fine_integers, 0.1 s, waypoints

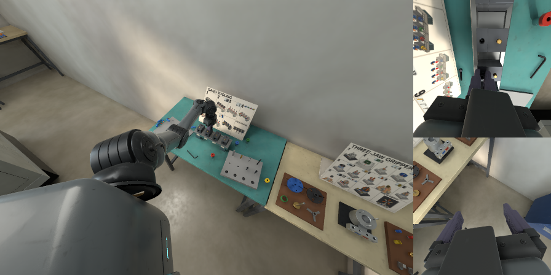R 531 -294 1105, 61 -11 -79, -4 -99 11, 94. L 357 693 980, 0 0 -100, -82 -57 0, 12. Base. Head 76 56. Camera 177 69 1800, 14 55 -83, 97 -24 0
53105,-29379,110457,28610,-62,9731,9400,35735,69273,98031,-27801,14550,19,1165,0,0,0,13270,9715

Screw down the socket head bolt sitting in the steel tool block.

53116,-29428,110406,28603,-62,9733,9400,35719,69272,98035,-23635,20636,4,0,-20,-12,4,13143,9708
